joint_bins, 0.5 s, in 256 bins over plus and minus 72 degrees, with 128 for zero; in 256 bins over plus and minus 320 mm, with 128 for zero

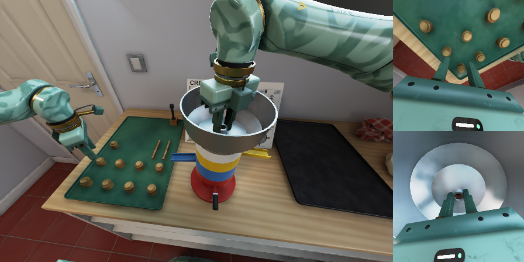R joints 114 18 -81 102 -115 124 8, 405 -30 283, 0 0 -100, 57 -82 0, 24. L joints 124 80 -120 114 -119 101 -48, 402 412 128, 0 0 -100, -77 -64 0, 42. Torso joints 323. Base. Head 6 44. Camera 154 9 503, 72 8 -69, 11 -99 0

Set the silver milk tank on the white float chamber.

126 128 127 129 127 126 130 32 128 128 128 128 128 128 128 97 128 128 128 128 128 128
